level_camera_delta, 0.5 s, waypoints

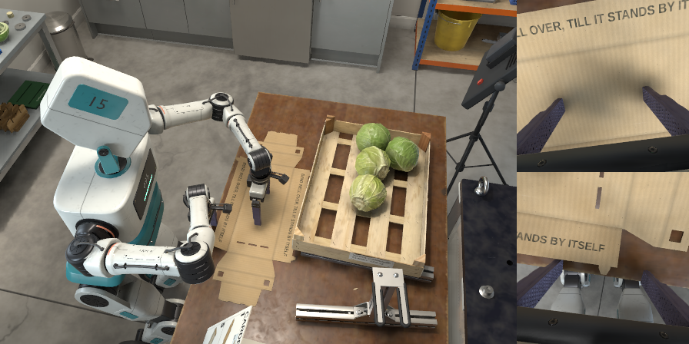R -219 1388 828, 0 100 0, -22 0 -98, 128. L -35 1396 968, 1 100 0, -23 0 -97, 127. Base. Camera 2170, -3 78 63, 100 4 0

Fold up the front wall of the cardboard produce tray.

R519479496500501501500 L499517501503500500501 B500500500
